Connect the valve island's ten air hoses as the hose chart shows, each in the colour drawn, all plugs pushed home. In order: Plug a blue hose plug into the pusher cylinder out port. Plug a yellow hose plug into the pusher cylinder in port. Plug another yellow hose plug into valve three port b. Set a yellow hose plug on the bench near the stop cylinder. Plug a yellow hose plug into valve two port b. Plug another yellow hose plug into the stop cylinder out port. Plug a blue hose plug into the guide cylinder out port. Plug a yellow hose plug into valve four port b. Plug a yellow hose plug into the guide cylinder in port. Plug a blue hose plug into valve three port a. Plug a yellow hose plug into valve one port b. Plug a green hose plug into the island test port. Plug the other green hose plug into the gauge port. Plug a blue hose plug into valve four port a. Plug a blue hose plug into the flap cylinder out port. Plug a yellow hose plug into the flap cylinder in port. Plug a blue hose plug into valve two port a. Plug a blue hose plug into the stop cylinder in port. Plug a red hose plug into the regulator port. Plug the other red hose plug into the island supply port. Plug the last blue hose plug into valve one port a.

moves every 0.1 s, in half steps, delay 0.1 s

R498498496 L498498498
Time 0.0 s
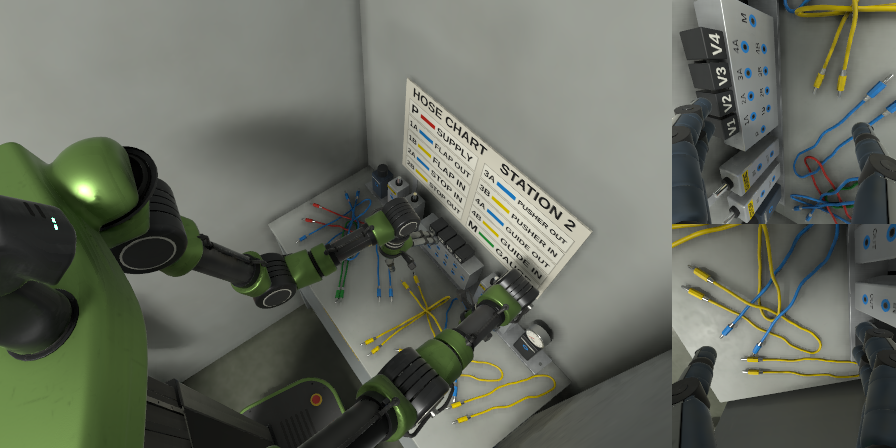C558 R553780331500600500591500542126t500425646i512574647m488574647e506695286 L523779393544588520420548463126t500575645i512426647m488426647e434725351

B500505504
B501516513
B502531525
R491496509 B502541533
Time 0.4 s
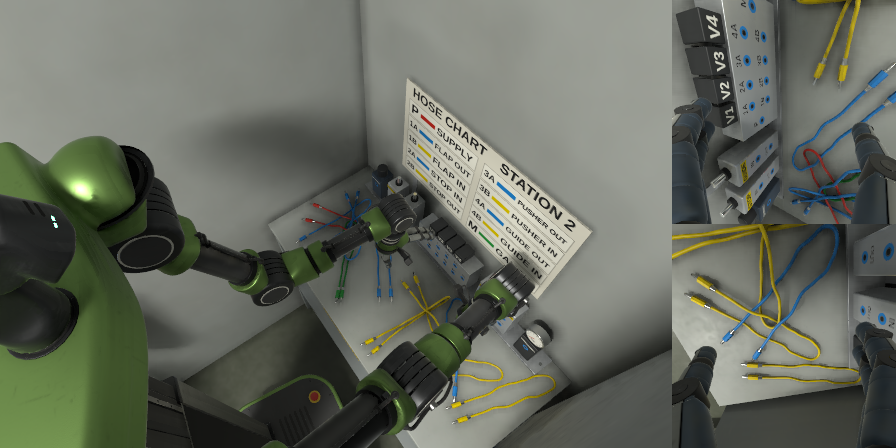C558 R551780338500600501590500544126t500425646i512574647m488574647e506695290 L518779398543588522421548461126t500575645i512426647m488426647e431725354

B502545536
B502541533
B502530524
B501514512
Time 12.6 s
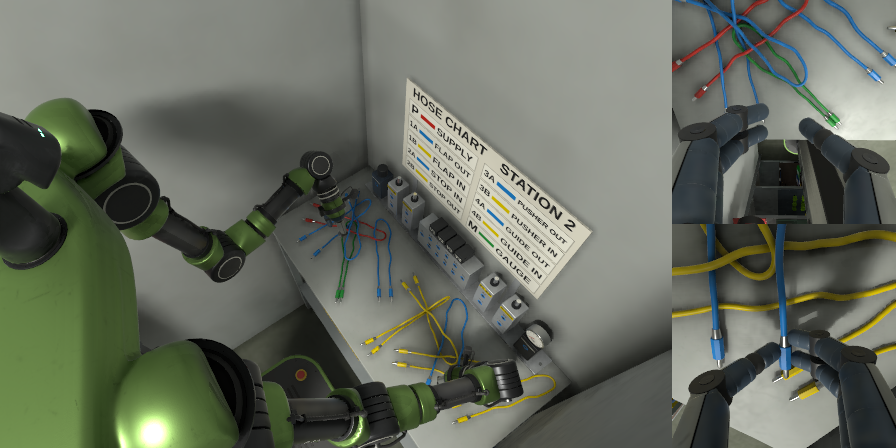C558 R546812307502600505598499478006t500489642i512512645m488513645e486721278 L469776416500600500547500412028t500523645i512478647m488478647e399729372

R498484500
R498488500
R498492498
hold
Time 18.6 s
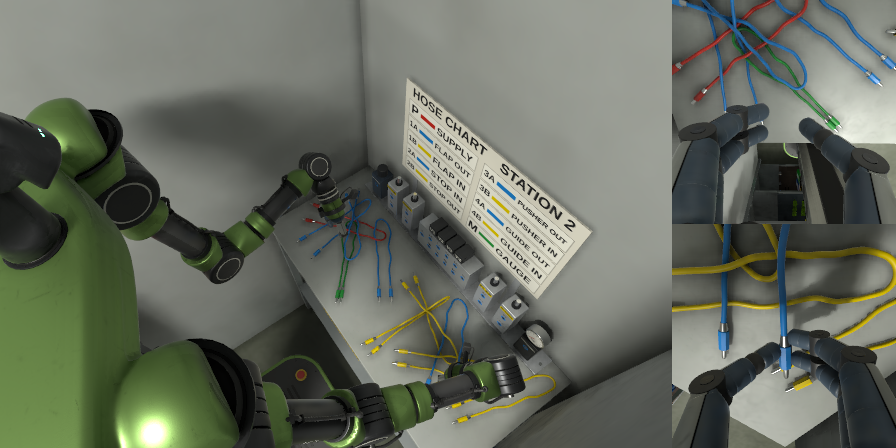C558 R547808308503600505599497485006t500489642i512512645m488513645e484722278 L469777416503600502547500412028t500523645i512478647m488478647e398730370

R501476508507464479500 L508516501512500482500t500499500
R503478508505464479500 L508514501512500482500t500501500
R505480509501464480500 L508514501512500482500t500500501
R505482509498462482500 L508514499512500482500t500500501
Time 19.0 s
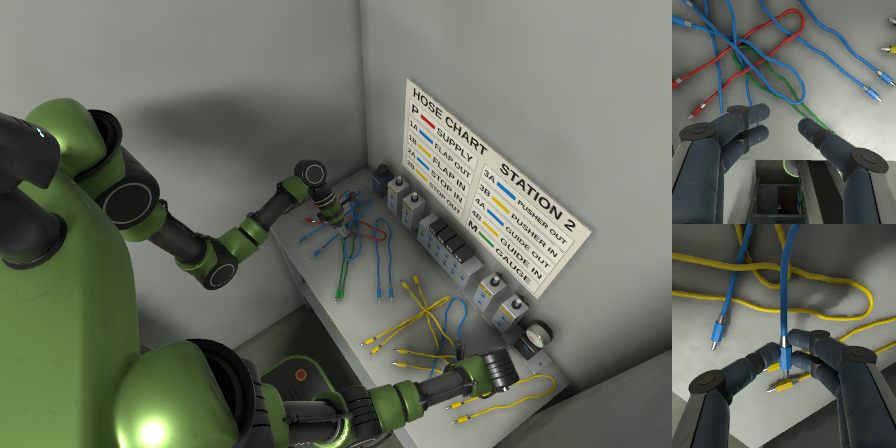C558 R547804310514598511599486508006t500489642i512512645m488513645e478725277 L471780417514599509547502412026t500522645i512478647m488478647e394731367

R505482511496460484500 L510514499512500482500t500499500
R506484513495460489500 L508514499512500482500t500500499
R508488513491460491500 L508514501512500482500t500499499i500501500m500501500
R510492515489460495500 L508514501512500480500
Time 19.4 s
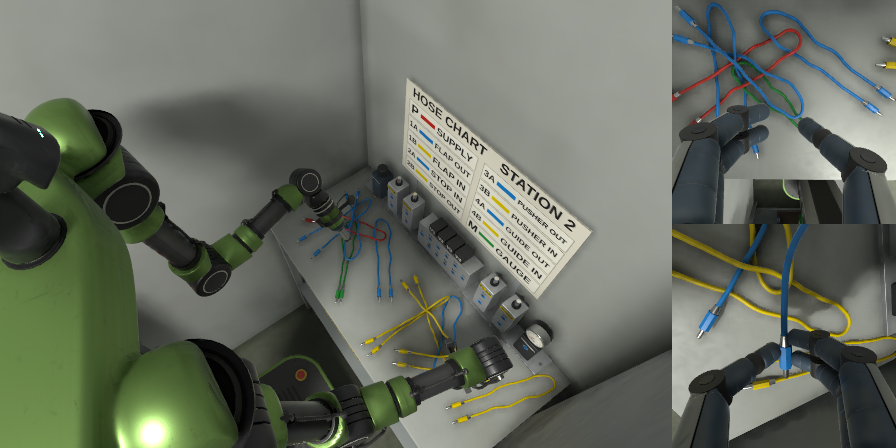C558 R549801312520597514592476532006t500489642i512512645m488513645e475726278 L473782417524596516547503412026t500522646i512478647m488478647e390731363

R510496513488460498500 L508514501512500482500
R510498515486460500500 L506512499510500485500
R510498515484462502500 L504510500508500487500
R508498515485462506500 L502506500507500489500
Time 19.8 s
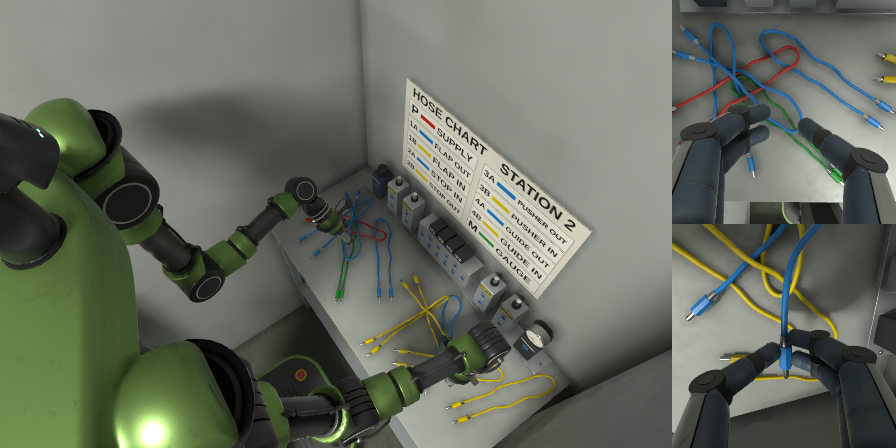C558 R551800314519598512580478555006t500489642i512512645m488513645e478724281 L475785418534591523547504412025t500522645i512479647m488479647e387731359

R510498517485462508500 L502506500505500491500
R510498517483462510500
R510498517483464512500
R510498517485462512500
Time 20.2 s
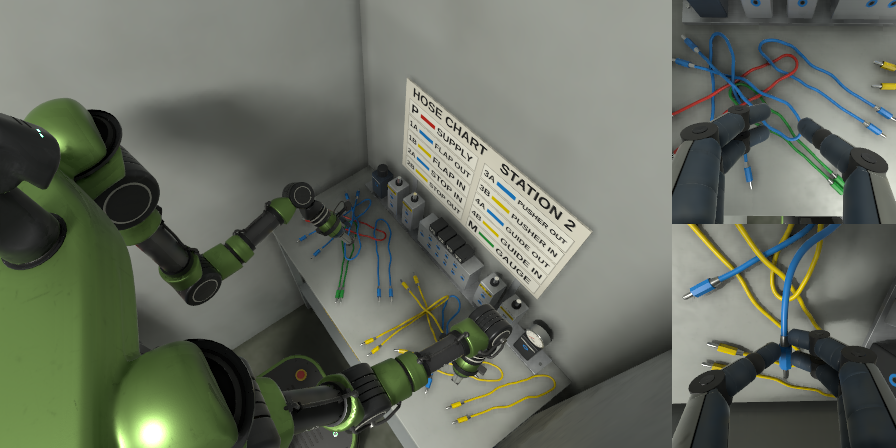C558 R553800317512599506565488575006t500489642i512512645m488513645e484720287 L476786418539588526548504412025t500521645i512479647m488479647e385731358

R508498517489462507500
R508500515492460503500
R508500515498458498500
R510500515500458496500
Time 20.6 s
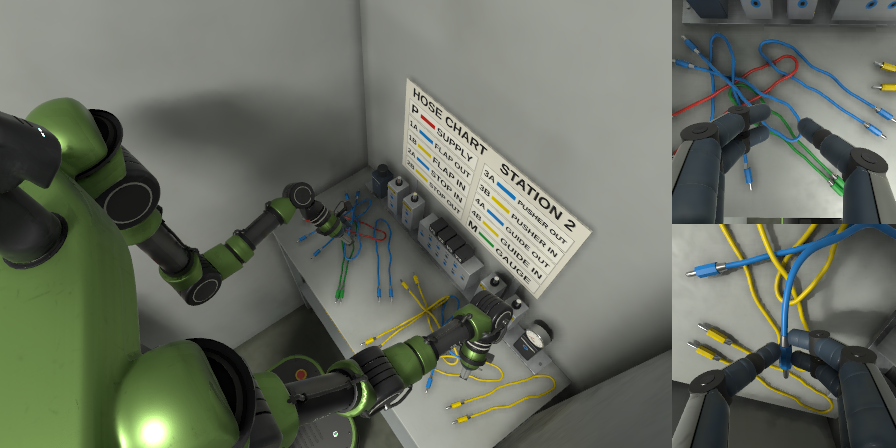C558 R555800320506600500546497589006t500489642i512512645m488513645e490716293 L476786418539588526548504412025t500521645i512479647m488479647e385731358

R510500517501458494500
R510500519501458492500
R510500519501458492500
R512500519501458492500
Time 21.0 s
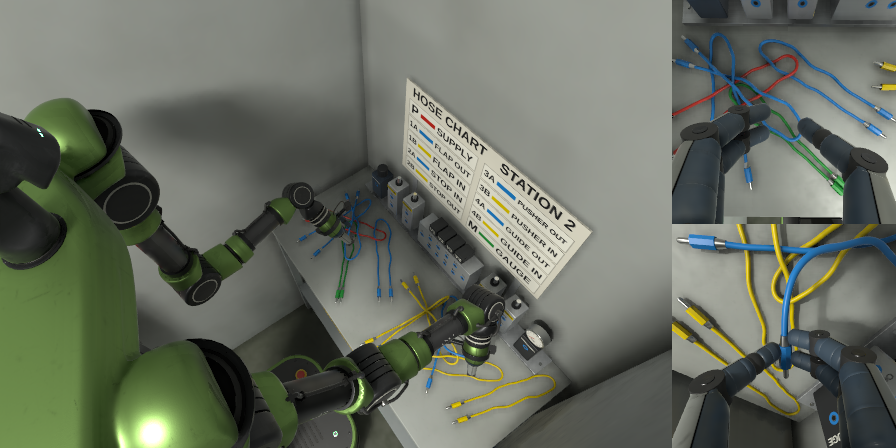C558 R557801324509600502521496598006t500489642i512512645m488513645e488716294 L476786418539588526548504412025t500521645i512479647m488479647e385731358

R512502519501458492500
R513502521501460490500
R513502521499460490500
R511504521499458490500
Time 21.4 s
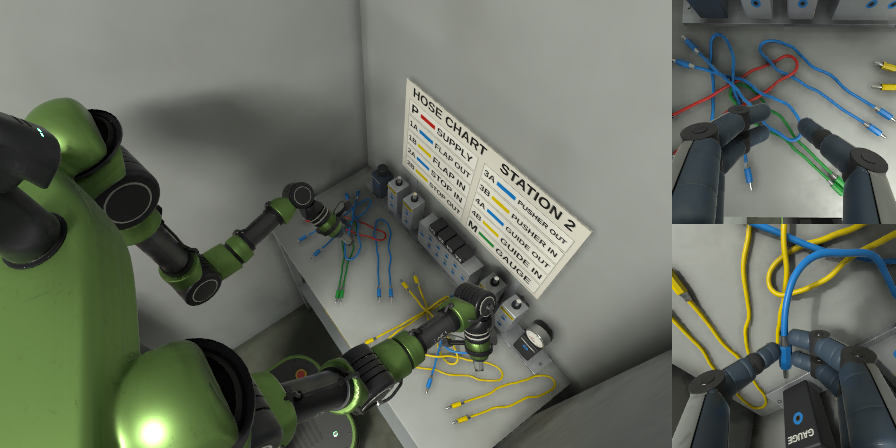C558 R560801328513599505494496600006t500489642i512512645m488513645e485718294 L476786418539588526548504412025t500521645i512479647m488479647e385731358

R511504523501458492500
R511504521501464492500
R510502517501470492500
R505502511499478494500
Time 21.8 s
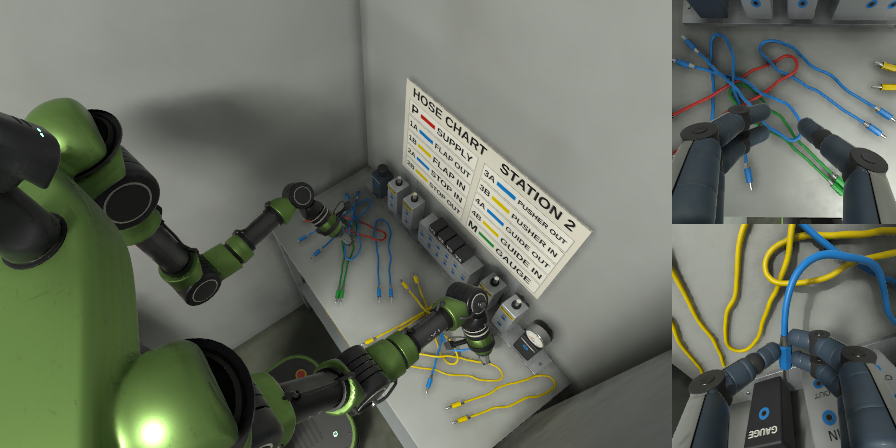C558 R563802332516598508469497595006t500489642i512512645m488513645e483719294 L476786418539588526548504412025t500521645i512479647m488479647e385731358

R503502508500484496500
R500500504
R500500502502496498500
hold
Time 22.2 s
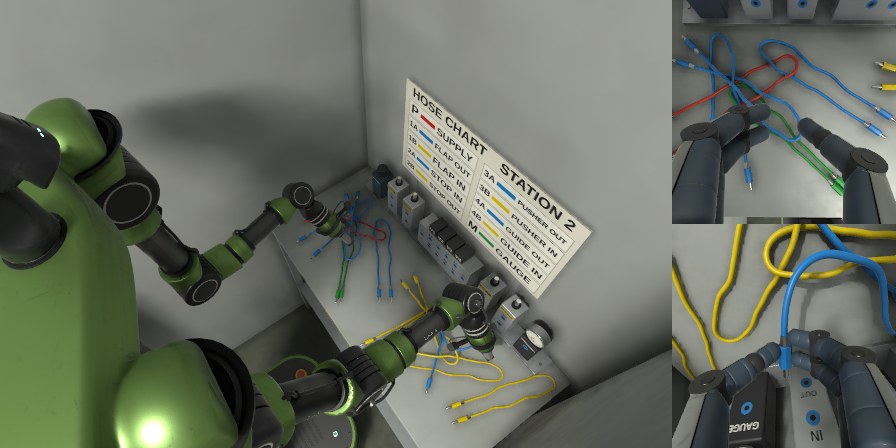C558 R564803334518598510459498591006t500489642i512512645m488513645e482719294 L476786418539588526548504412025t500521645i512479647m488479647e385731358

hold
hold
R498496498
hold
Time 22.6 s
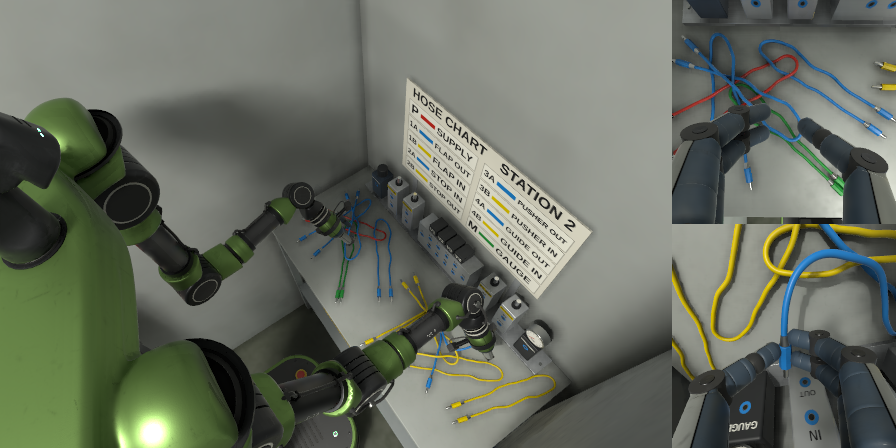C558 R564803334518598511458498591006t500489642i512512645m488513645e481720294 L476786418539588526548504412025t500521645i512479647m488479647e385731358

Re500510500 L498498498e502510502
Re498520498 Le502518502
Re496530497 Le502526502
Re496534497 Le502530502
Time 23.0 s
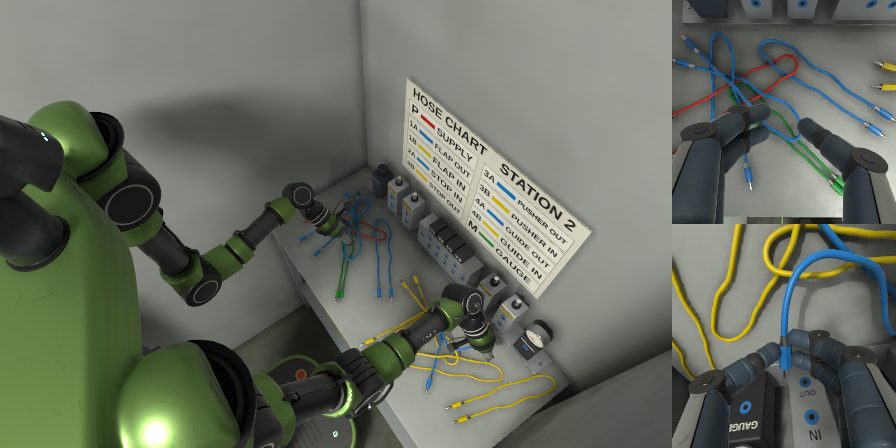C558 R564802334518598511458498591006t500489642i512512645m488513645e481721293 L476786418539588526548504412025t500521645i512479647m488479647e385733358

Re496538497 Le502534502
Re496542497 L498496500e502538504
Re496546497 Le504542503
Re496548497 Le505546505
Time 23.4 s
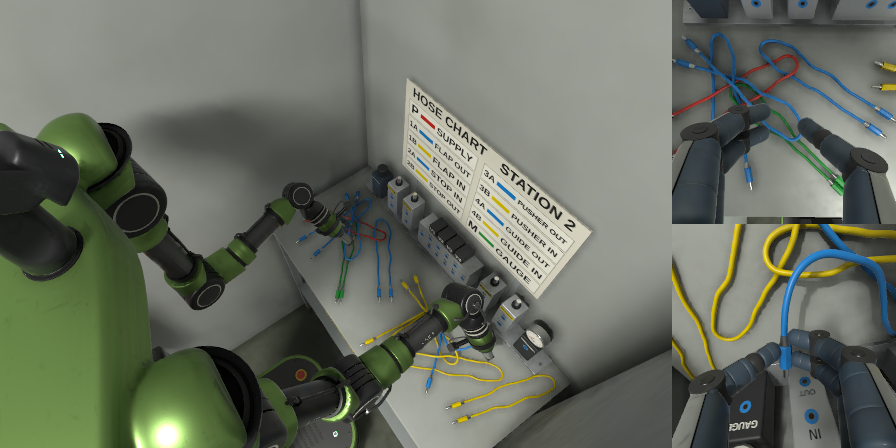C558 R564802334518598511458498591006t500489642i512512645m488513645e479728292 L476786418539588526548504412025t500521645i512479647m488479647e385739358

Re498550498 L500498498e505548505
Re498550498 Le507548507
Re500550500 Le507548507
Re500548500 Le509548509
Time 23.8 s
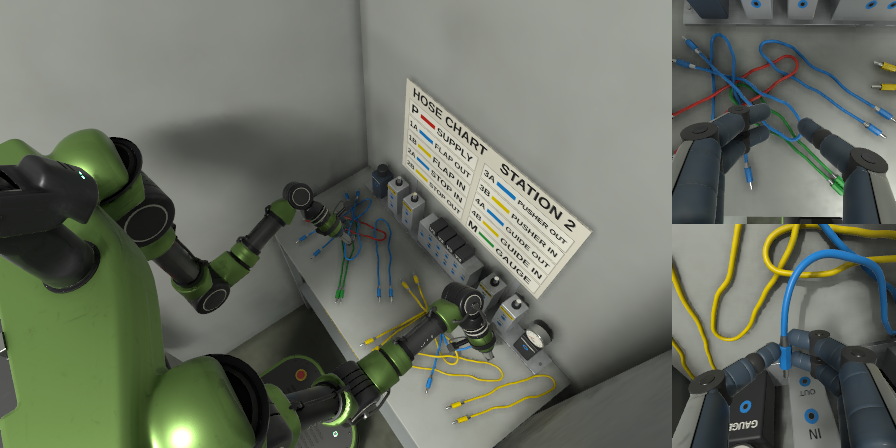C558 R564802334518598511458498591006t500489642i512512645m488513645e478738291 L476786418539588526548504412025t500521645i512479647m488479647e385747358

Re502548502 Le509548509
Re502548502 Le509548511
Re502548502 Le511548511
Re504546503 Le512548513
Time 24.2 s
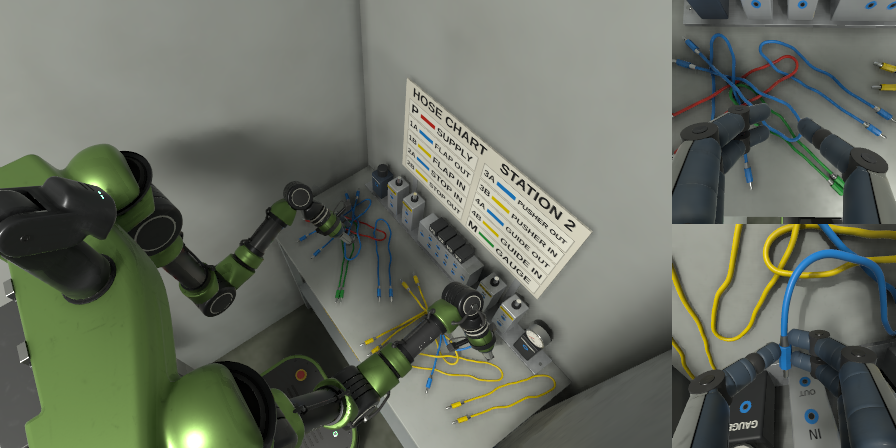C558 R564802334518598511458498591006t500489642i512512645m488513645e478747291 L476786418539588526548504412025t500521645i512479647m488479647e387756359

Re504546503 Le512548513
Re507546505 L498500498e514548514
Re507540505 Le514542512
Re507532505 Le511534511
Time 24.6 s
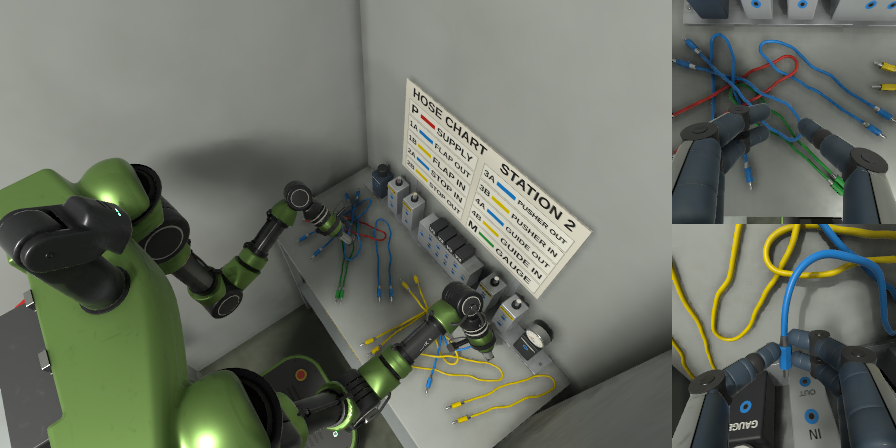C558 R564802334518598511458498591006t500489642i512512645m488513645e478757291 L476786418539588526548504412025t500521645i512479647m488479647e389767362

Re506522503 Le509526511
L500500500
R498500498e504510503 Le507512507
hold
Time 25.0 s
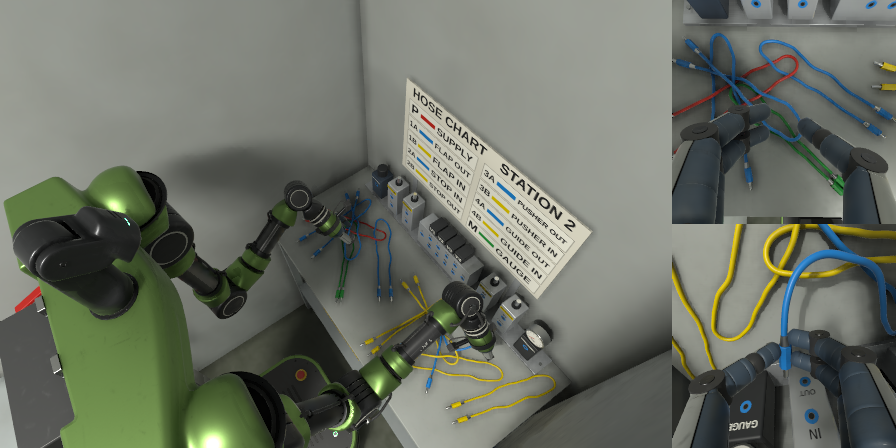C558 R564802334518598511458498591006t500489642i512512645m488513645e478760291 L476786418539588526548504412025t500521645i512479647m488479647e390770363

hold
hold
L498500498
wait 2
R502502504498496502500
R509506509497494504500
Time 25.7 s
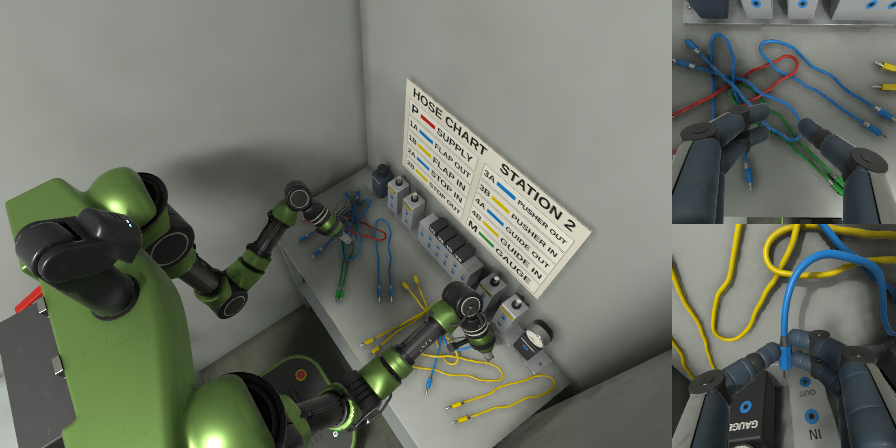C558 R564802334518598511458498591006t500489642i512512645m488513645e479761291 L476786418539588526548504412025t500521645i512479647m488479647e390771363

R516512518495490507500
R521516524493486509500
R523518525491482509500
R523518525491482509500
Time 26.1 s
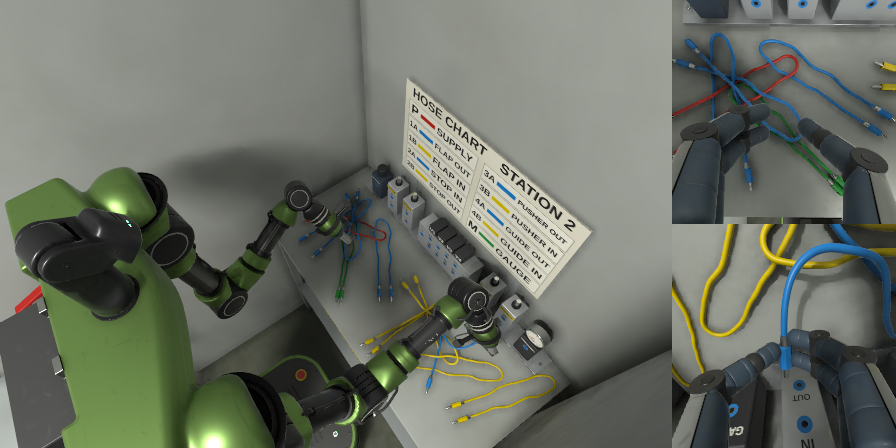C558 R567805337513599508452499588006t500489642i512512645m488513645e482759295 L476786418539588526548504412025t500521645i512479647m488479647e390771363

R521516524493484509500
R519512520495488507500
R514508514497490506500
R509506509
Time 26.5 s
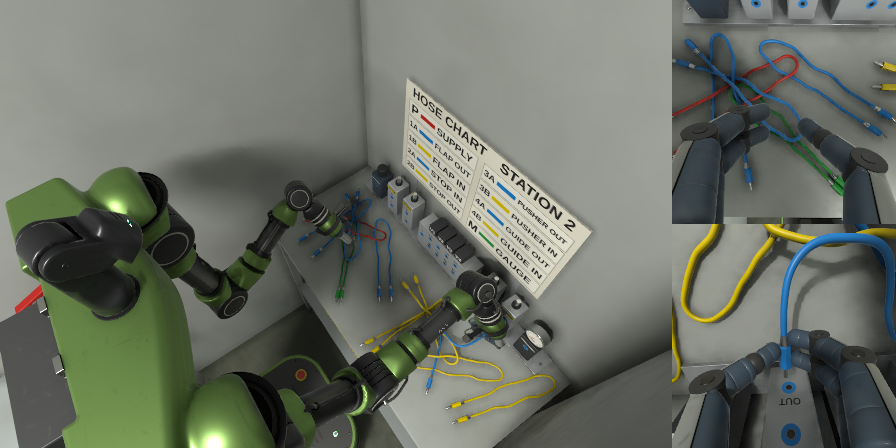C558 R571808341507600504444500583006t500489642i512512645m488513645e488754300 L476786418539588526548504412025t500521645i512479647m488479647e390771363

R504502503500496502500
R500500500500498500500
hold
hold
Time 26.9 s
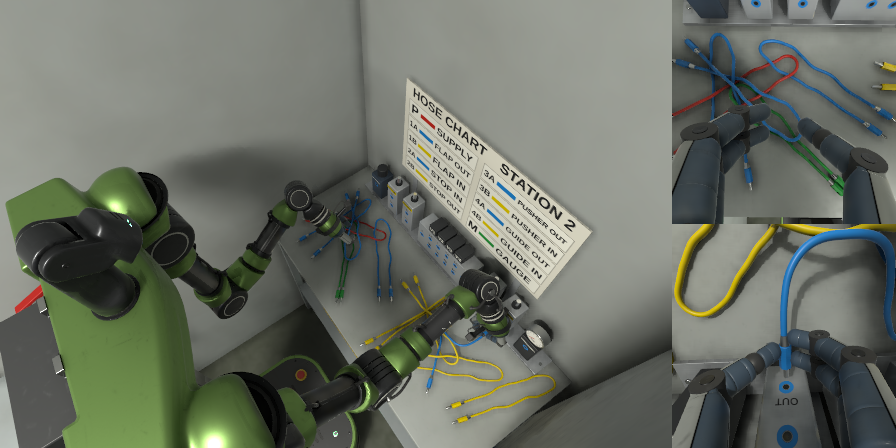C558 R572809342505600504442500581006t500489642i512512645m488513645e490752301 L476786418539588526548504412025t500521645i512479647m488479647e390771363

R502498502
R506498503
R511496505
R509496505
R506496503
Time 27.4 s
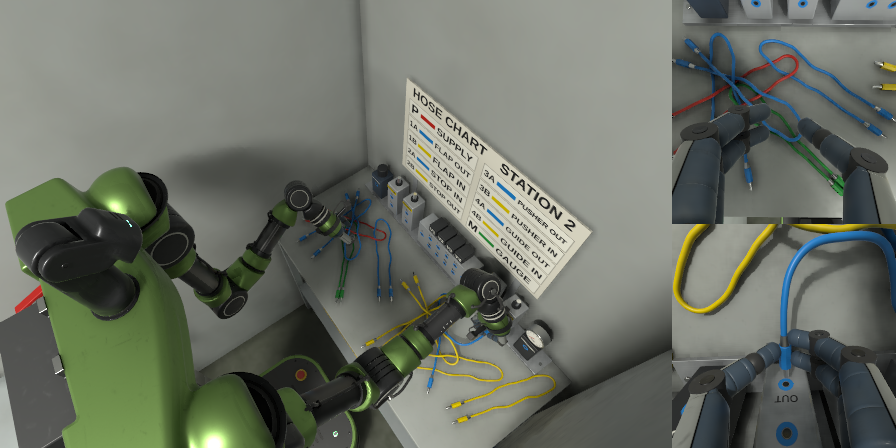C558 R573809343505600504442500581006t500489642i512512645m488513645e491751302 L476786418539588526548504412025t500521645i512479647m488479647e390771363

hold
R500498500
hold
hold
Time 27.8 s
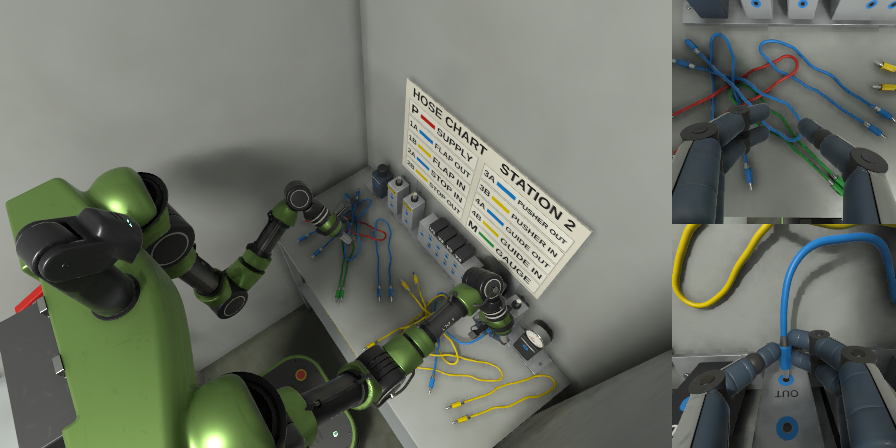C558 R574808344505600504442500581006t500489642i512512645m488513645e492750302 L476786418539588526548504412025t500521645i512479647m488479647e390771363

R500498500
R502498502
R504498503
R506498503
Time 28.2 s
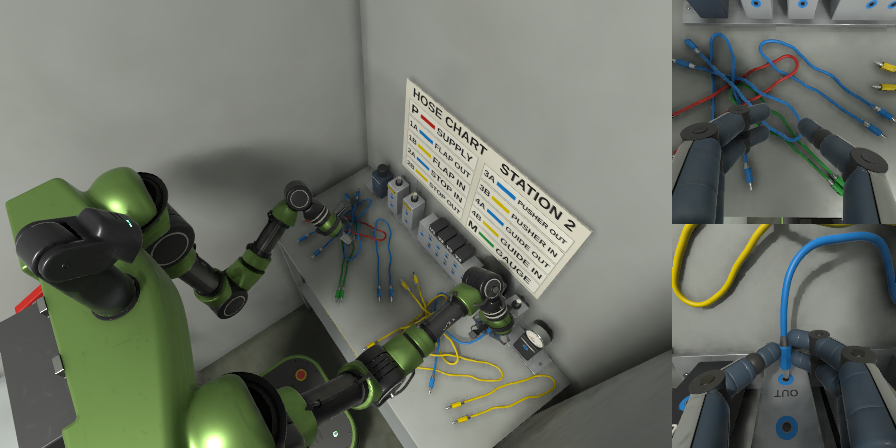C558 R574808344505600504442500581006t500489642i512512645m488513645e493750303 L476786418539588526548504412025t500521645i512479647m488479647e390771363

R506500503
R507500505
R507498505
R507498505
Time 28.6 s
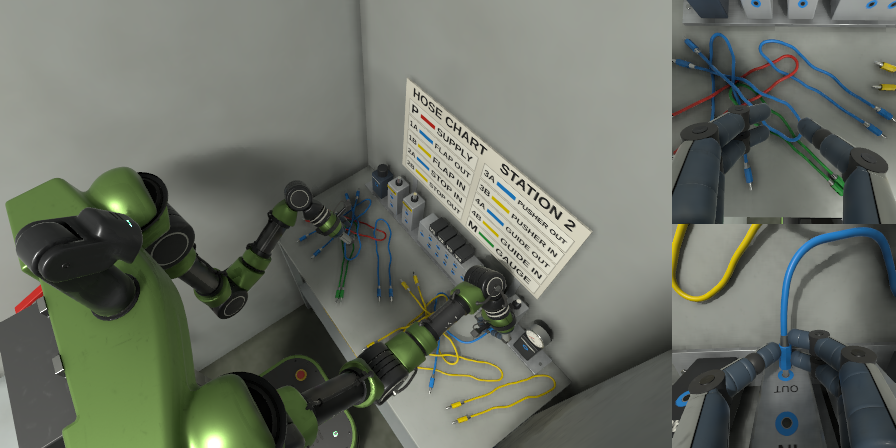C558 R576809345505600504442500581006t500489642i512512645m488512645e494748304 L476786418539588526548504412025t500521645i512479647m488479647e390771363

R509498505
R509498505
hold
hold
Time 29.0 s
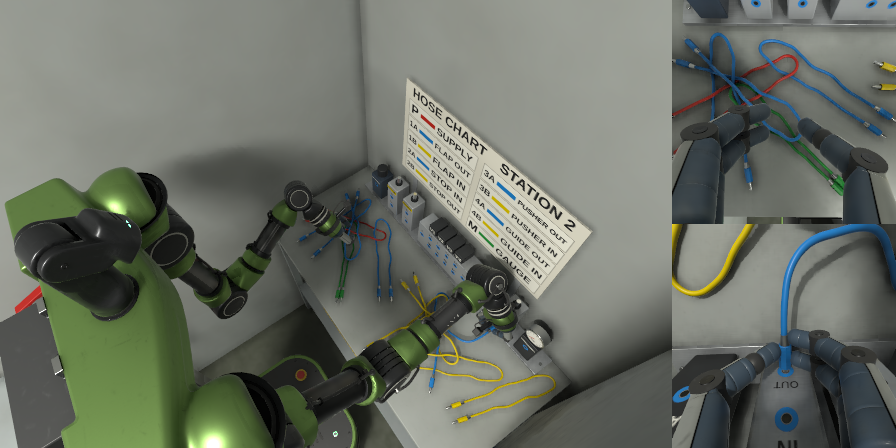C558 R577809346505600504442500581006t500489642i512512645m488512645e496746305 L476786418539588526548504412025t500521645i512479647m488479647e390771363

hold
hold
R502498504
R504498503
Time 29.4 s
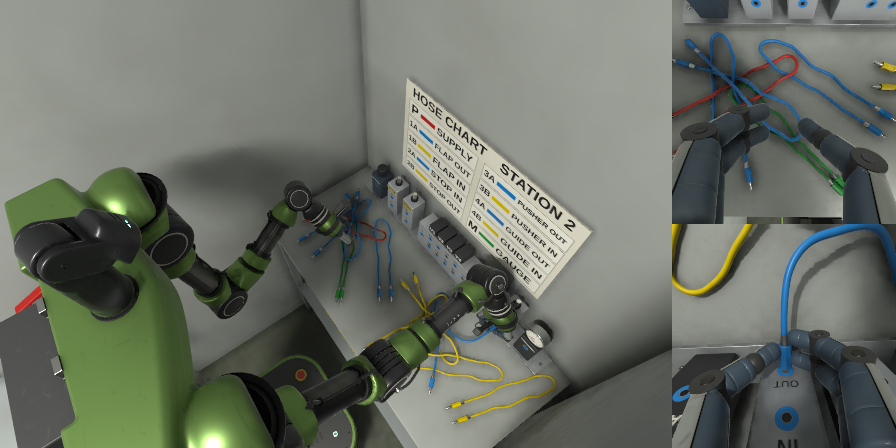C558 R577809346505600504442500581006t500489642i512512645m488512645e496746305 L476786418539588526548504412025t500521645i512479647m488479647e390771363

hold
R504496503
hold
hold
